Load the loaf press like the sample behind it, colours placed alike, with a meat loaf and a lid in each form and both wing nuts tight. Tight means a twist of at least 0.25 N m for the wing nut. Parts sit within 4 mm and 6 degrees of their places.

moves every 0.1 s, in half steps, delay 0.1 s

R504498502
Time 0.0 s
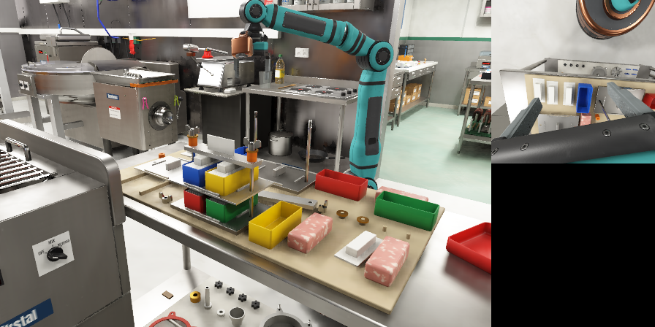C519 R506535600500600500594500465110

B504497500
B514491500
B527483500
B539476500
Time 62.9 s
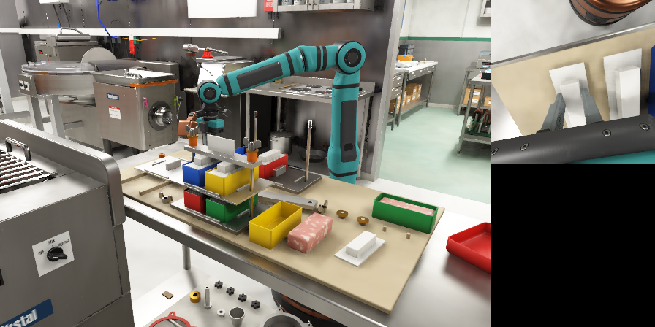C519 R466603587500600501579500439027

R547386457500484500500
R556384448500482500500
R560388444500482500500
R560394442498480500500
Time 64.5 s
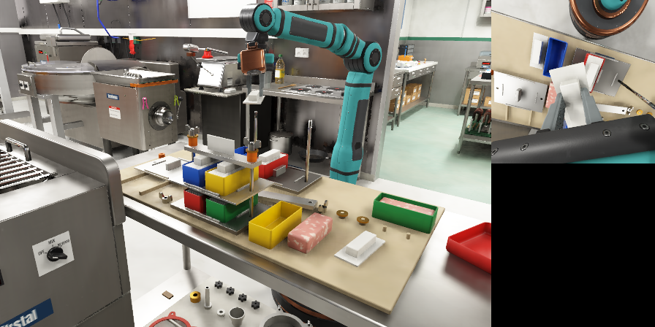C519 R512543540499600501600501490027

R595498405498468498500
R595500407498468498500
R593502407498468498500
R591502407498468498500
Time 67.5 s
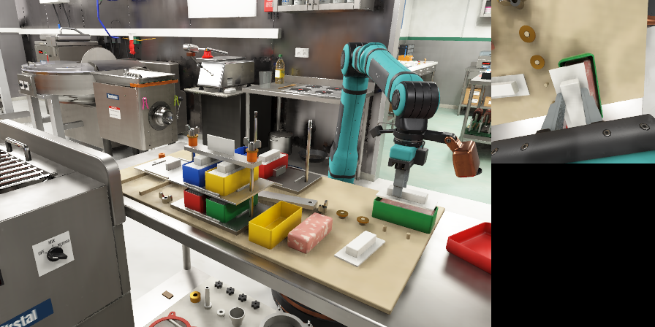C519 R596589455500600500561500579027

hold
hold
R510506514
R517514527
R515518524
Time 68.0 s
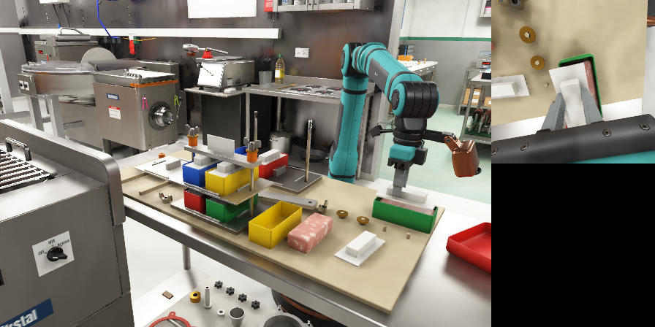C519 R596589456500600500561500579027

R508520512
R500524502
R498524502
R498516504
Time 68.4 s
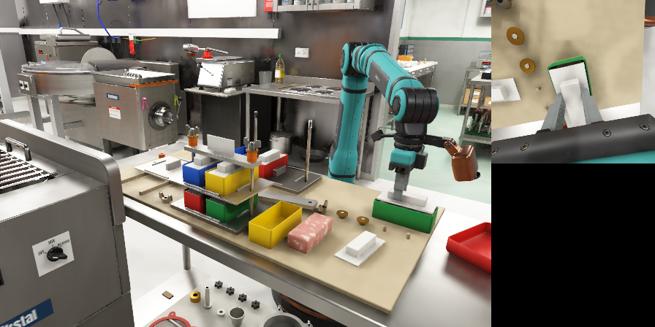C519 R598594458500600500561500579027

R500504504500500498500
R500500502
hold
hold
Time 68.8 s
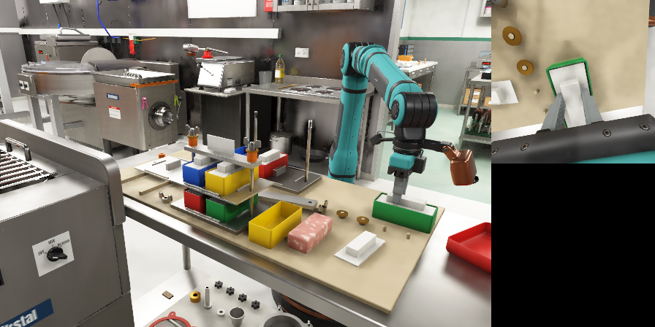C519 R598595459500600500561500579027

R500498502500500500500
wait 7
R500498502500500500540
R500498502500500500540
R500498502500500500540
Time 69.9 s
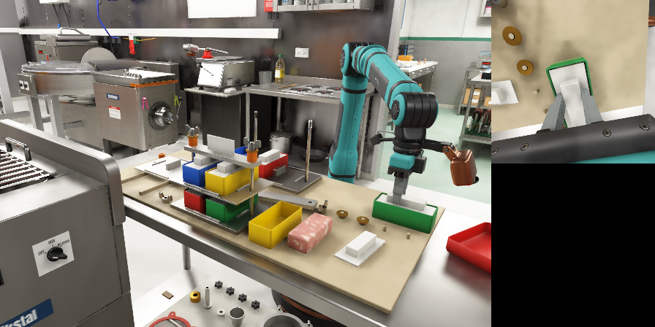C519 R598595459500600500561500579048

R500496502500500500524
hold
hold
R496498506
R482498515
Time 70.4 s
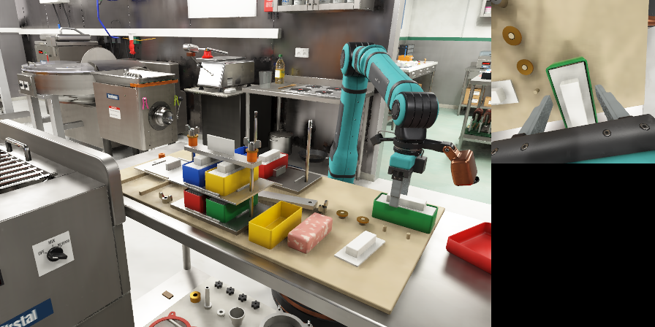C519 R598595459500600500561500579072

R471500525
R475512521498500498500
R488526512
R496530504
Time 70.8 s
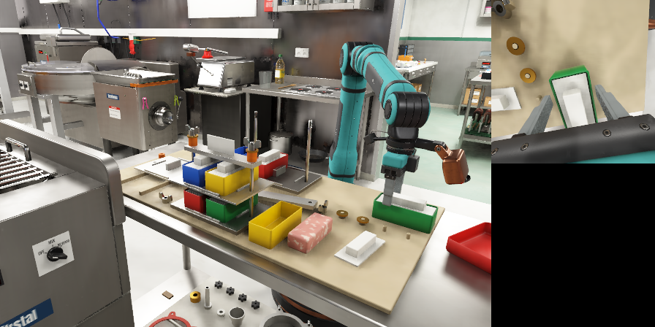C519 R594597462500600500561500579072

R498524502
hold
R500502502
R500498502500500500460
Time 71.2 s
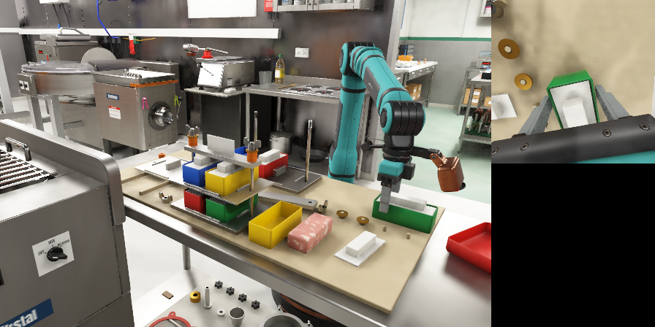C519 R594601462501600500561500579072

R500498502500500500460
R500498502500500500460
R500498502500500500490
R500498502500500500490
R500498502500500500490
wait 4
R500486502
R498470504500502500500
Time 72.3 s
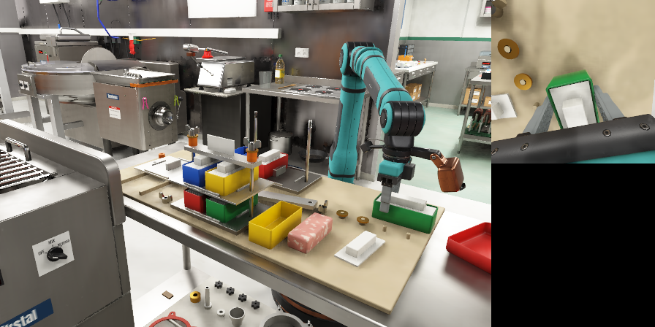C519 R594601462501600500561500579063

R487438518500510500500
R475410537500522500500
R464394553498532500500
R458398559498538498500
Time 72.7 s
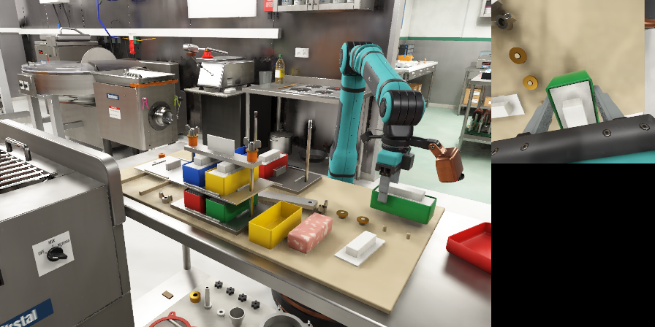C519 R591590466500600500568500574063

R454406561498540498500
R452412561500542500500
R452416563500542500500
R454418563500542500500
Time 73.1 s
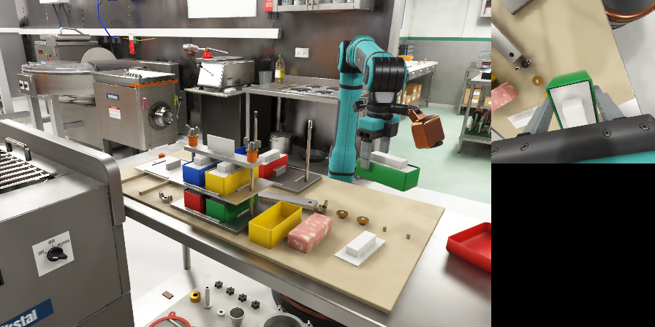C519 R584575475501600500583500556063

R452416563500542500500
R452416565500542500500
R450416564500540500500
R452416565500540500500
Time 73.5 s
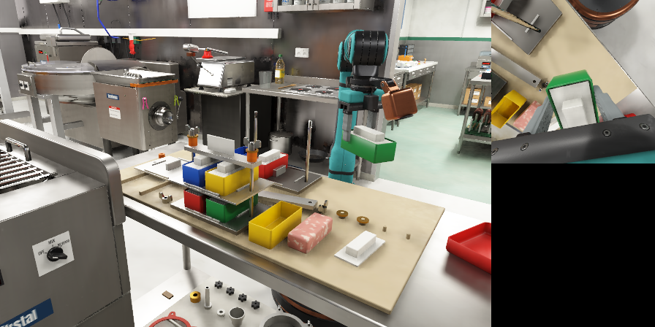C519 R574558488501600500596499529063

R452414563500542502500
R454416561500542502500
R454426563500542502500
R452440565498542500500
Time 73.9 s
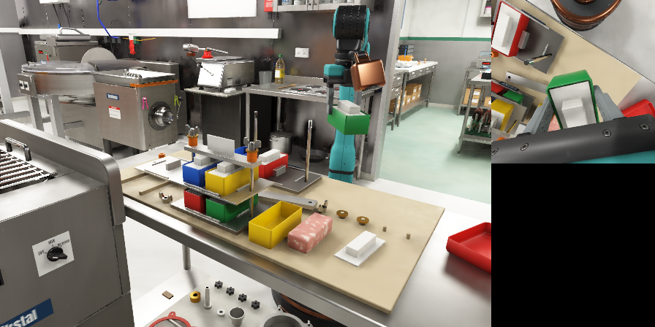C519 R566545498500600500600500505063

R450462564498542500500
R450482564500542500500
R452494563500540502500
R452500561500540502500
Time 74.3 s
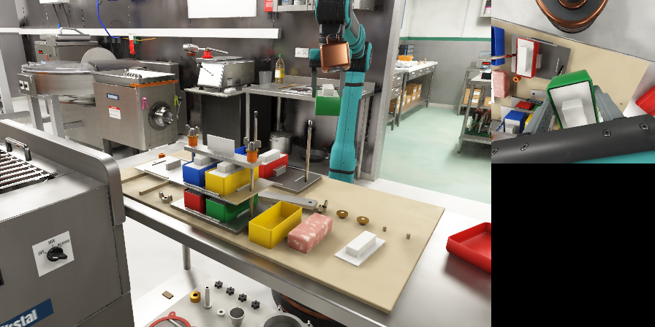C519 R556538511501600500597499475063

R452502559500540502500
R452508559500542500500
R452522559500540502500
R456542555500538502500
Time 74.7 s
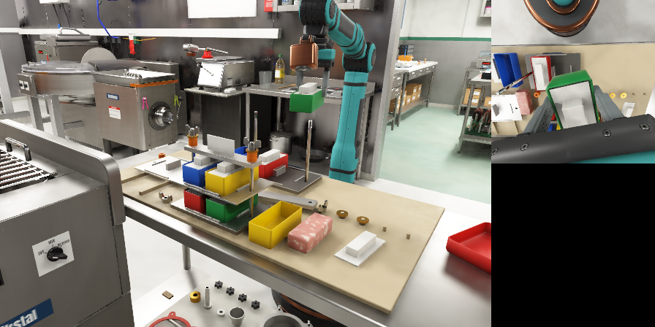C519 R547539522501600500587499450063

R471572537500524502500
R489600520
R500616506
R502618502
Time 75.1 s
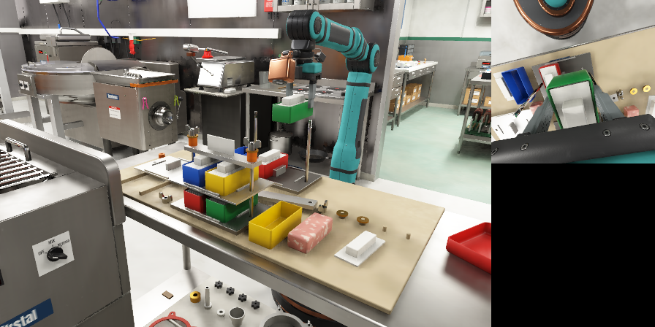C519 R542554528501600501579500439063

R502616500
R502614500
R502614500
R502606500
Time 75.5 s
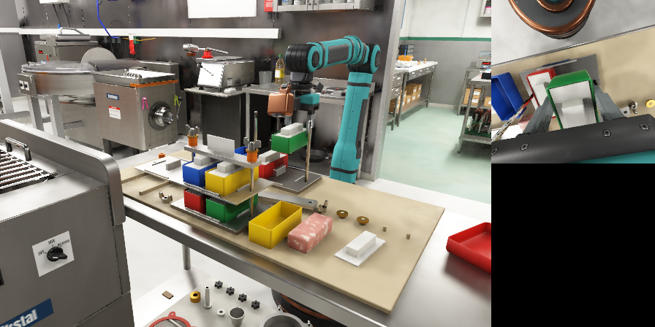C519 R542576528501600501579500439063

R502570500
hold
R500500502
hold
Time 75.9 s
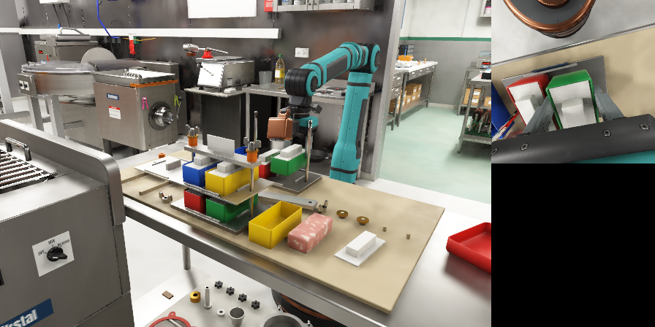C519 R542589528501600501579500439063

hold
R502502500496502504500
R504508500492502506500
R504518502492502508500
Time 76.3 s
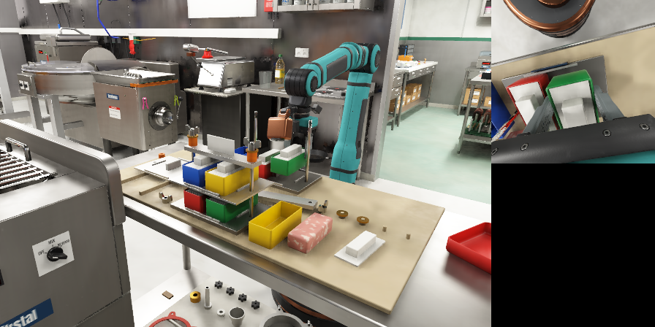C519 R542589528500600500579500438063

R500526504494500506500
R498530504
R498528506
R502518508
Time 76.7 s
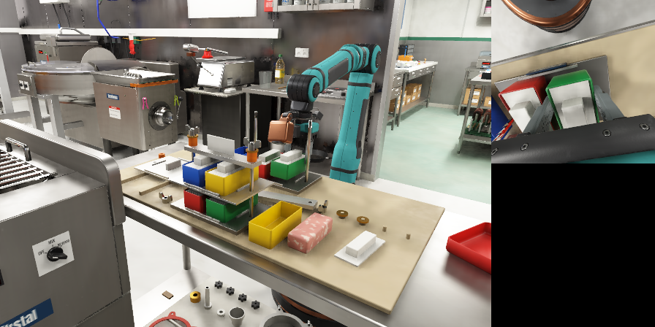C519 R542595528497600497579500438063

R506508508
R504500504502500498500
R500498502506500494500
R498500500
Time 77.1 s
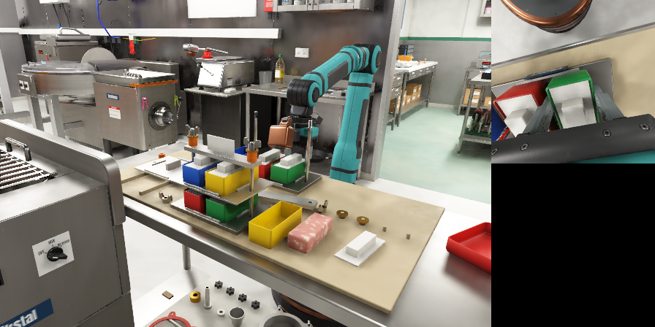C519 R542597529498600498579500438063

R498500500
R500498500500500500500
hold
hold
R502498502
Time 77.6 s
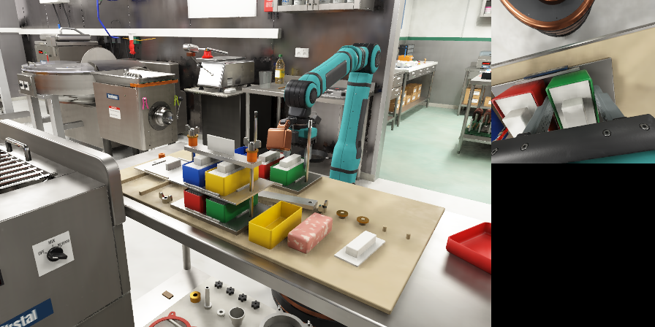C519 R542598528500600500579500438063

hold
R502500502502500500514
R502500502502500500506
hold
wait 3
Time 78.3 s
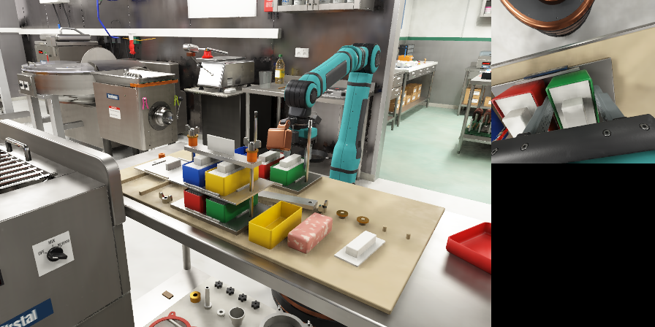C519 R542598528500600500578500438063

hold
hold
R500466502
R500434502
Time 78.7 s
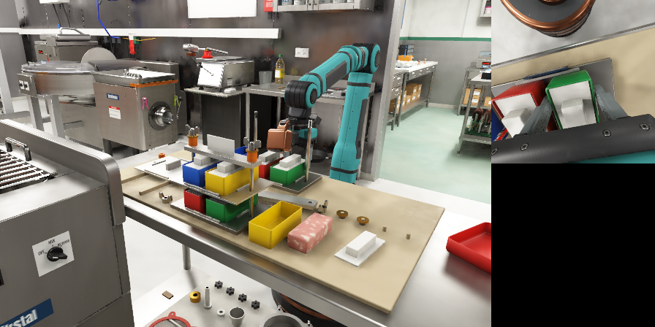C519 R542598529500600500579500438069

R502410502
R502408502
R500408502
R496406504
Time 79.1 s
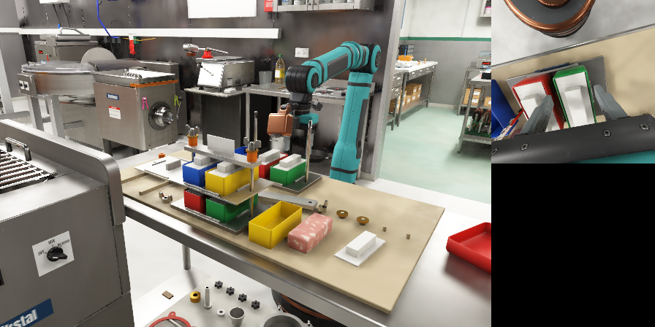C519 R542582529500600500579500438069

R478400505
R460394507
R440396508
R428400510
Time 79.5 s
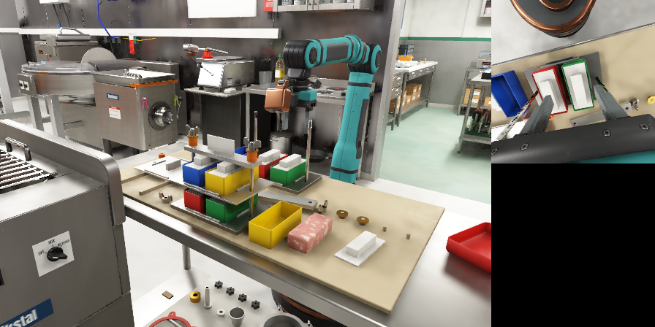C519 R537564529500600500579500438069

R418408509
R410418507500500500461
R398444511
R387474514
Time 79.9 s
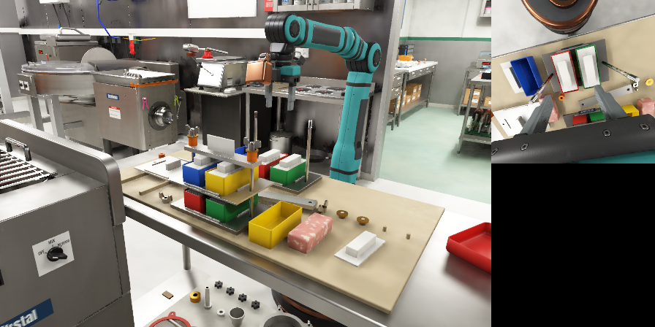C519 R524549530500600500579500438069

R381506514
R382526512
R384538512
R385542514
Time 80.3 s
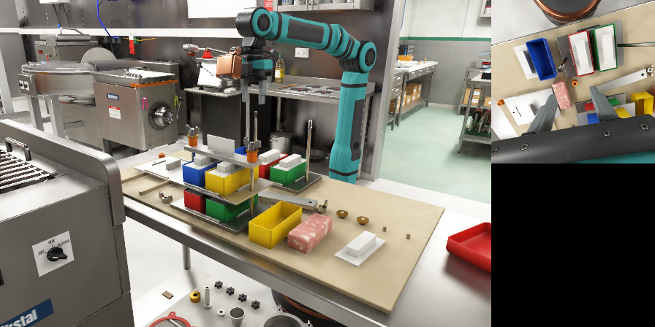C519 R503547532501600500579499438044

R386542512
R386540510
R386540510
R386540512500498502500
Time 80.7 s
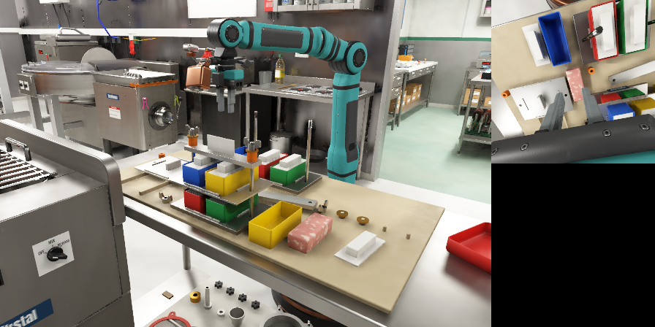C519 R479556534501600500579499438030

R387540514
R389540515
R392546513
R396554511
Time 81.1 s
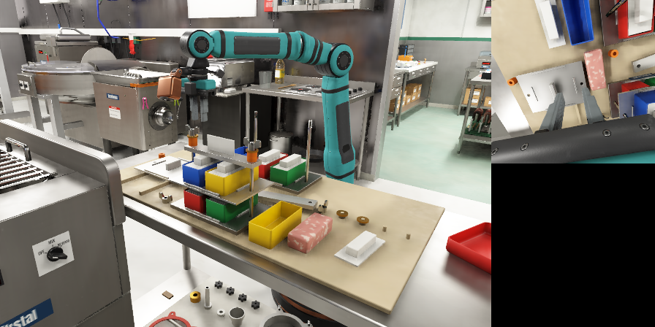C519 R460563536500600500579499439030

R402566509
R416572509
R446552506
R478524503
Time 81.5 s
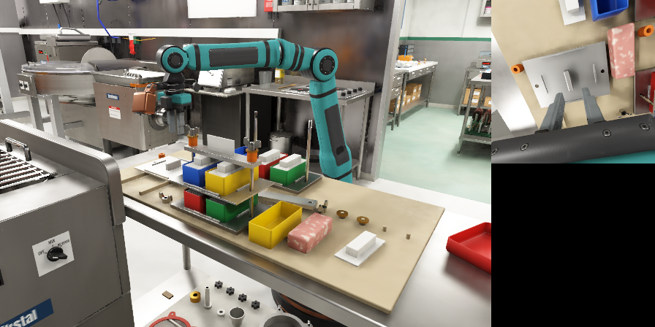C519 R439577538501600500579500439030

hold
hold
hold
hold
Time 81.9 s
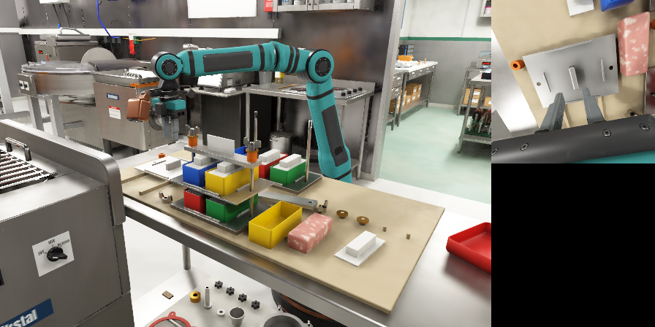C519 R438578538500600500579500439030

R502496502
hold
R504494502
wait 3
R502532500
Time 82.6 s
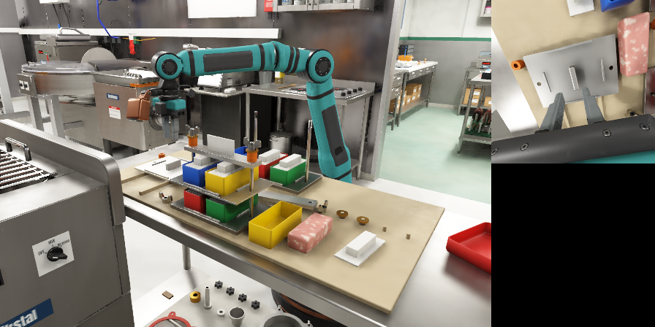C519 R438578538500600500579500439030

R502566500
R502594498
R504594496
R504584496
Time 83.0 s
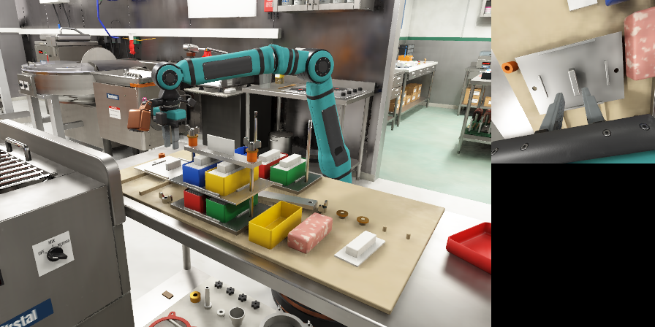C519 R438590538500600500579500439030

R504568498
R504540500
R504516502
hold
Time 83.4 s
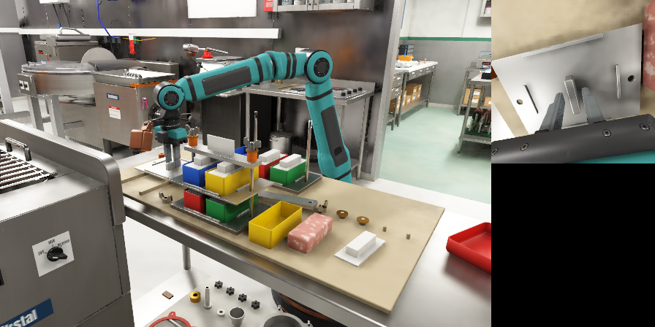C519 R438602537500600500579500439030

R502496502500500500470
hold
hold
hold
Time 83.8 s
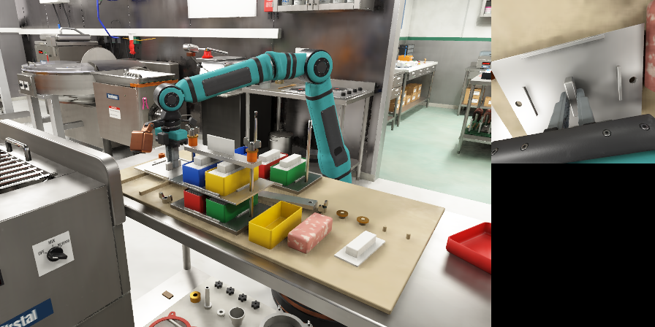C519 R438602537500600500579500439014

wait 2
R502456500
R506416500
R524380499
R546372499
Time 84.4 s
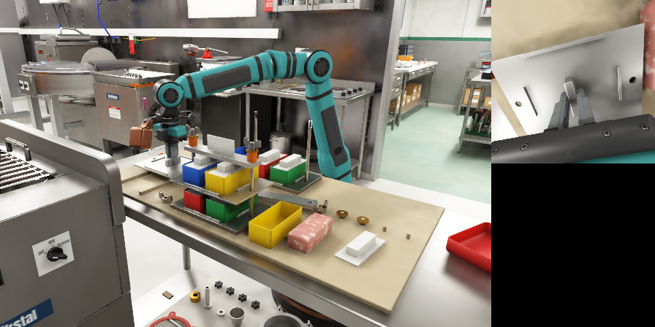C519 R438596537500600500579500439014

R564378498
R574384498
R578390496
R582392497
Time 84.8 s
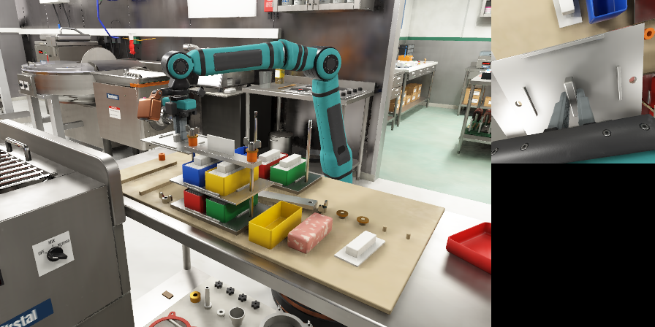C519 R450572537500600500579500439014

R584394497
R586394495
R586394495
R588400495
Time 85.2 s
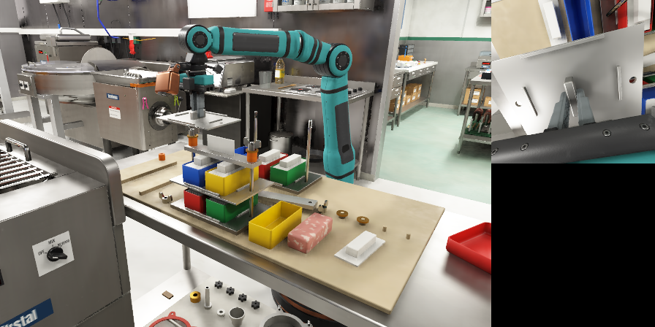C519 R465554536500600500579500439014

R600426495
R616458496
R628484494
R632492492
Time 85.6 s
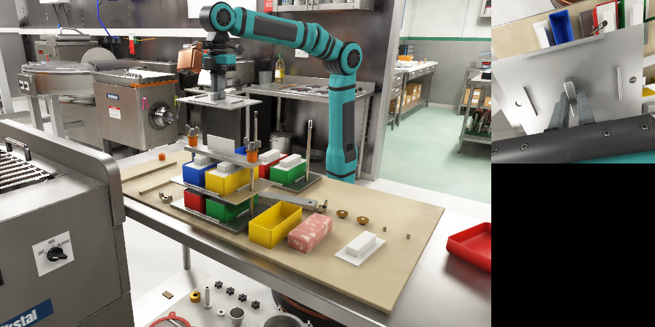C519 R481543535500600500579500439014

R632496492
R632502492
R626520494
R612536496
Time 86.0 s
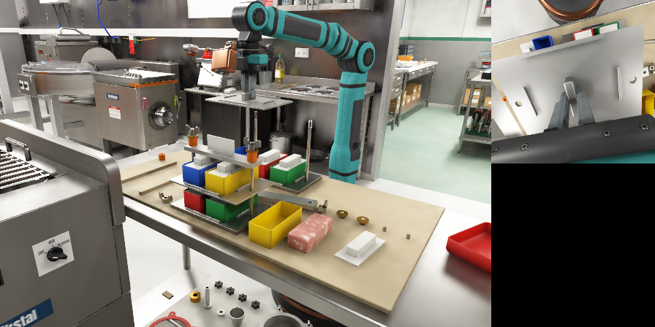C519 R508543533500600500579500439014

R574532498
hold
hold
hold
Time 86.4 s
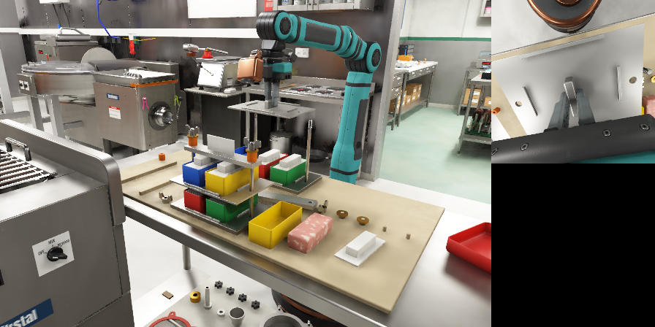C519 R520549533500600500579500439014

hold
hold
hold
R502496502
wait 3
R527500481
R545504463
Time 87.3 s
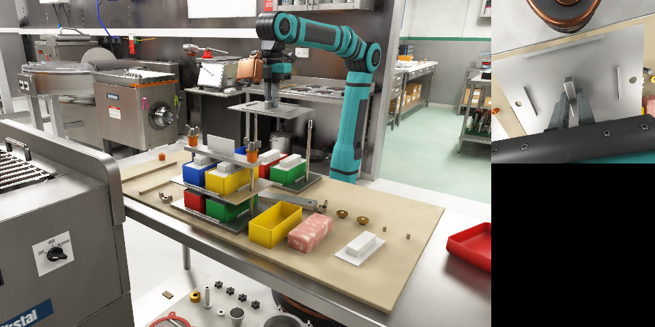C519 R520549533500600500579500439014

R551508462
R537508475
R518506491
R508504496
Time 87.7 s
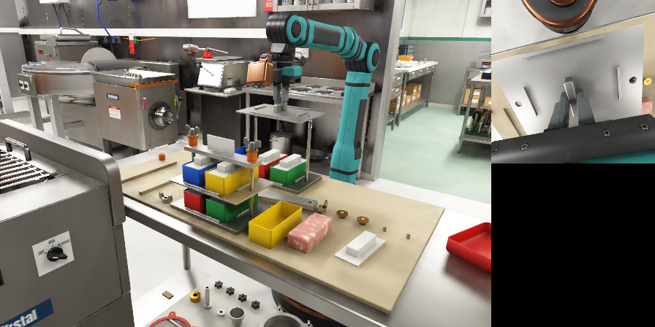C519 R528551526500600500579500439014

R502506500
R502508500
hold
R502508500
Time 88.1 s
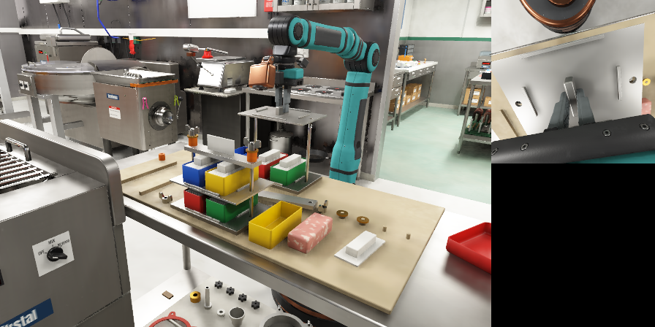C519 R528552526500600500579500439014

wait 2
R500504502
R500502504
hold
R502502506
R504502504
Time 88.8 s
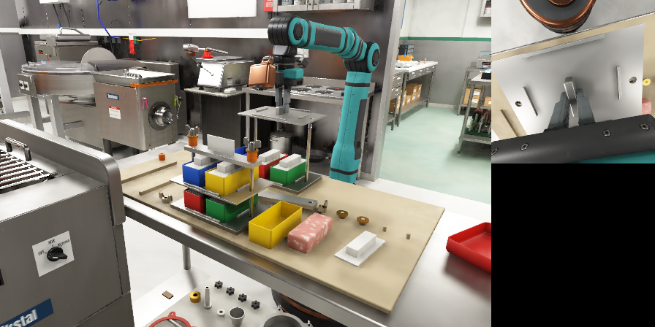C519 R528552526500600500579500439014

R506502504
R504502500
R502500500
hold
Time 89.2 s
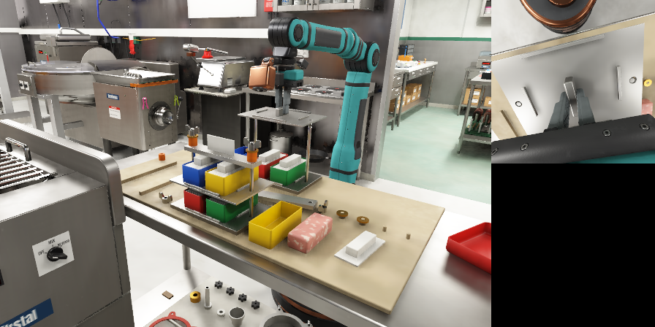C519 R528553526500600500579500439014

hold
hold
R504534500
R504572500
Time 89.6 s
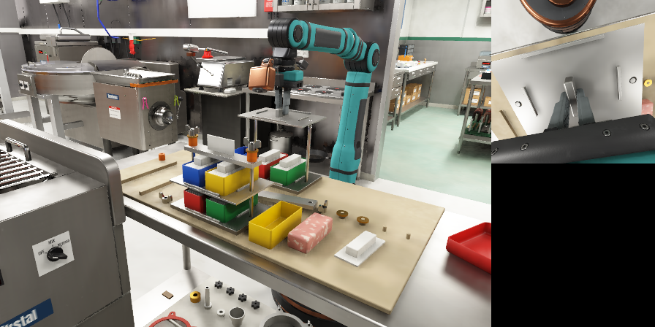C519 R528555526500600500579500439014

R504598498
R504604498
R504602500
R504598500
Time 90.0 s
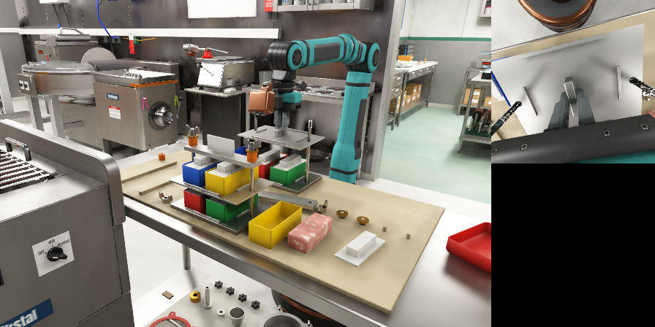C519 R528575526500600501579501439014

R504574500
R504544500
hold
R504500500
